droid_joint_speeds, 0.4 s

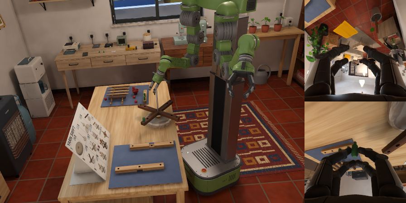R joints -22 -23 28 108 115 122 104, 428 -152 143, 34 -30 -89, 65 76 -1, 11, tips 18 -14 146, 18 13 146, -18 7 144, -18 -6 144. L joints 68 -5 76 73 155 125 30, 356 672 462, 54 47 -70, -66 75 0, 37, tips 19 27 146, 18 -26 146, -18 -26 146, -18 26 147. Torso joints 836. Base. Camera 1081 1455 1032, -32 -81 -50, -91 41 -7

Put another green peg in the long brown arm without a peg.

[-0.76, 0.19, 0.02, -0.18, -0.12, 0.09, -0.03, 1.00, 0.000, 0.000, 0.000, 0.000, 0.000, 0.000, 0.000, 0.000, 0.000, 0.000, 0.000, 0.000, 0.00, 0.00, 0.00, 0.00, 0.00, 0.00, 0.00, 0.71, 0.000, 0.000, 0.000, 0.000, 0.000, 0.000, 0.000, 0.000, 0.000, 0.000, 0.000, 0.000, 0.000, 0.000, 0.000, 0.000]
